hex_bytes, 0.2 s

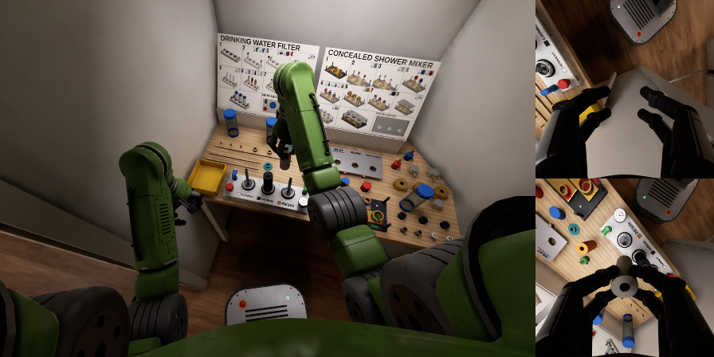R 60 574 447, 0 100 0, -82 0 -58, 13, tips 19 -14 145, 18 14 145, -18 16 146, -18 -16 146. L -249 629 258, 0 100 0, -60 0 -80, 41, tips 19 29 147, 18 -28 146, -18 -28 147, -18 28 146. Base. Camera 844, 0 86 51, 100 0 0

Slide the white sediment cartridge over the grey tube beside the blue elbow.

6839D77A680E7EC6E4FFF80A8148018007F47F48007DD7F68008187F4800800800800800800AC2800800800800800800800800800800800800800800800
